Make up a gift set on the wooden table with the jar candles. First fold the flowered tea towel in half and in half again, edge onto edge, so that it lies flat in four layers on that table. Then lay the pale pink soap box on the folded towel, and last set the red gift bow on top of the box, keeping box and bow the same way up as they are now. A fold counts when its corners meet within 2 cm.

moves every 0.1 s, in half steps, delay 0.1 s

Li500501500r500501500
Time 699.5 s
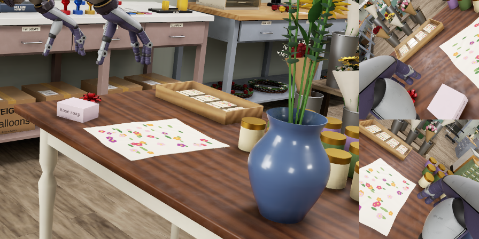C517 R468582646500600500581500559106t516488636i528615637m506616638r482616634 L415598734500600500418500442106t517512636i528385637m505384638r482384634

R509510508t500506501i499494501m500494500r501494500 L515506499t500494501i499506501m500506500r501506500
R523528521t500511501i499489501m500488500r501488500 L536518495t500489501i499511501m500512500r501512500
R538546534502500500500t500511501i499487500m500488500r501488500 L559530491498500498500t500488501i499513500m500512500r501512500
R549558542504502501500t500512500i499490500m500488500r501489500 L573536490t500488500i499511500m500512500r501512500
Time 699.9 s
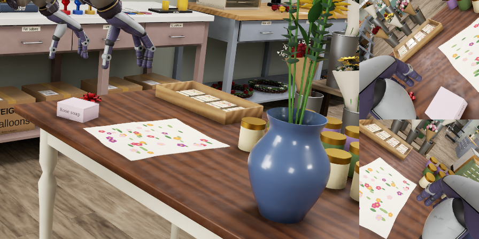C517 R473587651500600500581500559091t517498637i527604638m505606638r483605634 L422602733500600500418500442091t517502637i527396638m505395638r483395634

R556566547504502501500t500511500i499490500m500488500r501489500 L585542490498500498500t500489500i499510500m500512500r501512500
R556566547504502501500t500511500i499489500m500488500r501489500 L588542488496502497500t500489500i499512500m500512500r501512500
R556568549t500511500i499490500m500489500r501489500 L588542486t500498500i500499500m500502500r500505500
R556566547504500501500t500503500i500497500m500495500r500495500 L586542486499500496500t500492500i500503500m500501500r500504500
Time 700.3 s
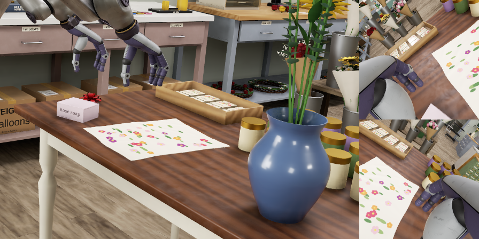C517 R485602661498600502582500558064t517511637i526591638m506591638r485592634 L441611731501600498418500443067t517490637i526408638m506407638r485408634

R558568550504500501500t500502500i500496500m500497500r500496500 L590544487497500495500t500499500i500502500m500503500r500502500
R558568550504502501500t500499500i500499500 L588542488t500497500i500503500m500505500r500504500
R556566549t500506499i500496499m500498499 L586540488499500496500t500497500i500504500m500505500
R556566545504502501500t500501500i500499500m500499500 L586540488499500496500i500502500m500501500
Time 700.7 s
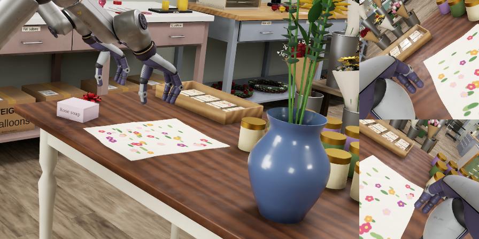C517 R497617672497600504582500557059t517513637i526588638m506588638r485589634 L460621728503600496418500443062t517487637i526409638m506410638r485411634

R549556542t500503500i500497500m500498500 L575534492t501485498i499509499m500504499
R540546534t500500501i500501500m500500501 L561528491498502498500t500499500i500502500m500501500
R524526521502500498500t500501500i500501500 L538518495t500495500i500504500m500503500
R513510509i500501500m500501500 Lt499506500i500498500m500499500
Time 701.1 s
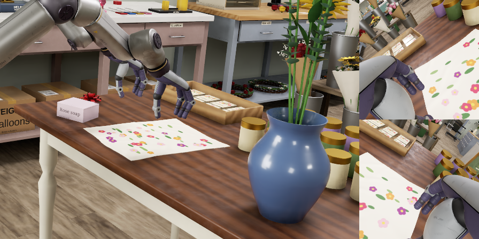C517 R504626679496600506582500557055t517515637i526587638m505587638r485588634 L473627726504600495417500444050t517480637i526414638m505412638r485411634

hold
Lm500499500
Lt500502500
L500500500
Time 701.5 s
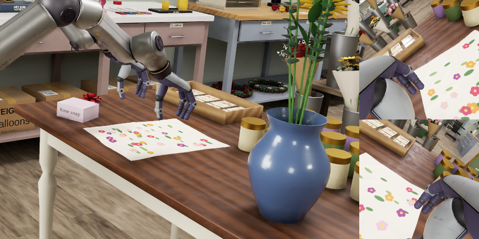C517 R505627680497600506582499557056t517516637i526588638m506588638r485588634 L474627726505600495417501444056t516484636i526413638m505412638r485411634

R502506500 L502506500
R511528508 L511528506
R518550514 L520550512
R521560516 L522562512
R520560514 L519562510
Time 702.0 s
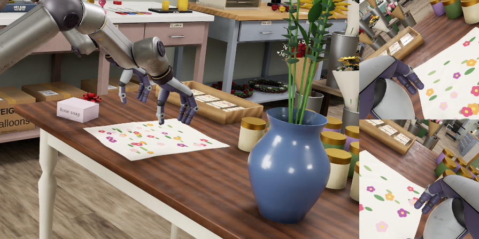C517 R507632681497600506582499557056t517516637i526588638m505588638r485588634 L476633727504600495417501444056t516485636i526413638m505412638r485411634

R516558511 L515560509
R511554506 L511554504
R506546503 L506548503
R502540502 L504540501
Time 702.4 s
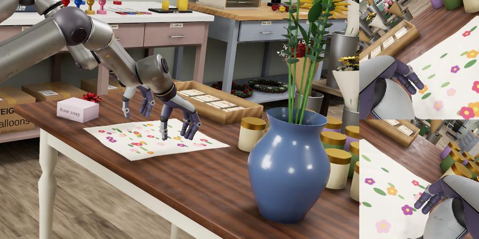C517 R511646684497600506582499557056t517516637i526588638m505588638r485588634 L479647729504600495417501444056t516485636i526413638m506412638r485411634

R502524500 L502524500
R500514500 L500512500
R500508502 L500508500
R500508502 L500510500
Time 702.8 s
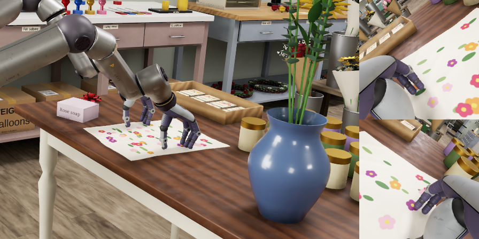C517 R511651684497600506582499557056t517516637i526588638m506588638r485588634 L480651729505600495417501444056t517485636i526413638m505412638r485411634

R500510500
hold
hold
Rt500499500 Lt500499501
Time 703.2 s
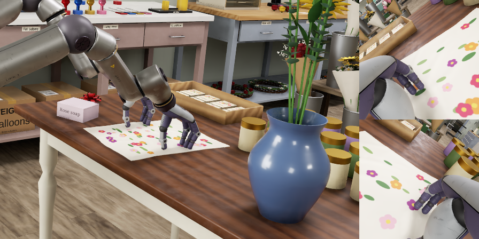C517 R511651684497600507582499557056t516516637i526588638m506588638r485588634 L480652729505600495417501444056t517485636i526413638m505412637r485411634

hold
hold
Rt500503500i500497500m500497500r500496500 L500512498t500497500i500503500m500503500r500503500
Rt500505500i500495500m500495500r500495500 L500510498500498500500t500495500i500505500m500505500r500505500
Ri500495500r500495500 Lr500505500
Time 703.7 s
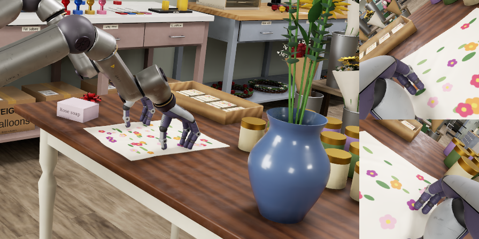C517 R511651684497600507582499557055t516516637i526587638m506588638r485588634 L480651729504600495417501444056t517485637i526413638m506412638r485412634

Ri500495500m500495500r500495500 Li500505500m500505500r500505500
R502510500i499495500m500495500r500494500 L500510500t500495500i500505500m500505500r500505500
Rt500504500i499495500m500495500r501494500 Li500505500r500505500
Rt500505500i499495500m500495500r501494500 Li500505500m500504500r500505500
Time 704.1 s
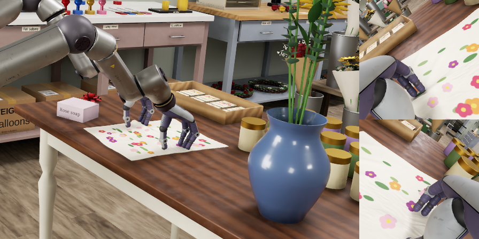C517 R510651684497600507582499557047t516517637i525580638m505582638r486580634 L480651729504600494418500443047t516483637i525421638m506419637r486419634

Ri499494500m500496500r501494500 Lt500494499i500505500m500504500r500505500
Rt500505500i499494500m500496500r501494500 Li500505500m500504500r500505500
Rt500506500i499494500m500496500r501494500 L500508500500500500500t500493500i500505500m500504501r500505500
R504508501i499494500m500496500r501494500 L500508500i500505500m500504501r500505500
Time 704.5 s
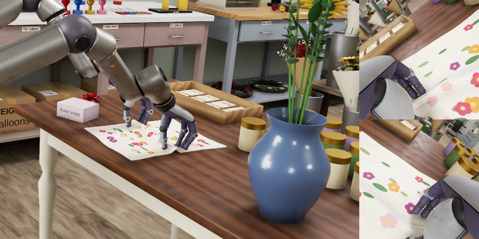C517 R510651684497600506582499557039t516519637i524573638m505577637r486572634 L480651729504600495418501443038t516479637i524427638m506423637r486426634

Rt500506500i499494500m500496501r501494500 Lt500495500i500505500m500504500r500505500
Rt500507500i499494500m500496501r501494500 Lt500494500i500505500m500505500r500505500
Rt500507500i499494500m500496501r501494500 L498510498t500494500i500505500m500505500r500505500
R502508500t500507500i499494500m500495500r501494500 Lt500494500i500505500r500505500
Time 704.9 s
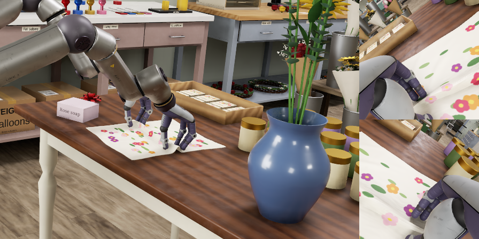C517 R511651684497600507582499557028t516524637i524565638m505572638r487565634 L480651729505600495418501443028t516475637i524433638m505429637r487432634

Rt500507500i499494500m500495500r501494500 Lt500493500i500505500m500504501r500505500
Rt500507500i499494500m500495500r501494500 Lt500493500i500505500m500504501r500505500
Rt500508499i499494499m500495500r501494500 Lt500493499i500505500m500504500r500505500
R502510500t500508500i499494499m500495500r500495500 Lt500493500i500505500m500505500r500505500
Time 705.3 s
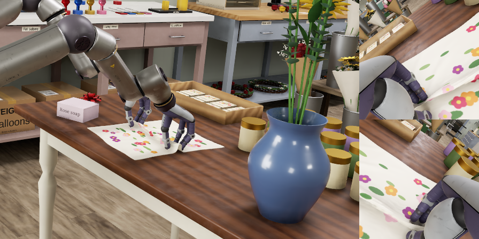C517 R510651684497600507582499557017t516529637i523559638m505566638r488558634 L480651729505600494418501443018t516470637i523438638m506433638r487437634

Rt500507500m500495500 Lt500493500i499505500m500505500r500505500
Rt500506500i500497499m500496500 Li499505500r500506500
Rt500508499m500496500 L500510500t500498499i499506498m500504500r500506500
R502508500t500508500m500496501 Lm500505500
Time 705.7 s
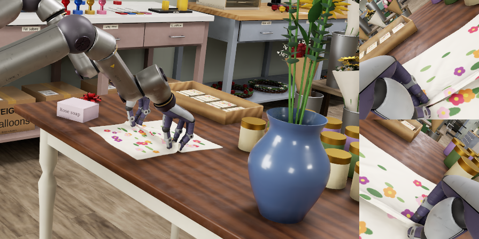C517 R510651684497600507582499557004t517536637i523553637m506560637r488553634 L480651729505600494418501443007t517464638i523443638m505439638r488443634

Rt500502500m500496501 Li500503499
Rt500501499m500496500 Lt500499500m500504501
Rt500507498i500499500m500499499 L498508498500500502500m500504501
Rt501519494i499493497m500497498 L498510498m500504501
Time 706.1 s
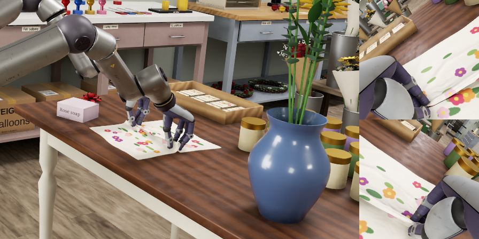C517 R510651684497600507582499557000t517538638i523554638m506555638r488553634 L480651729505600495418501443003t517465637i523447637m506444637r488448634

R502508498500500500500t503529489i499487494m500495496 Lt501489498i500504499m500501499
Rt504533486i499482492m500493496 Lt502477493i499510496m500504497
R502508498 Lt503468487i499516492m500507495
Lt503469487i499518492
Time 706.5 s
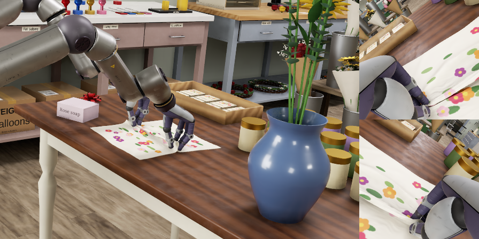C517 R510651684497600507582499557000t516542637i523556638m506554637r488553634 L480651729504600495418500443000t517462637i523447637m506446637r488448634

hold
hold
R495492495 L493492497t503470487m500507496
R487474491 L485474493
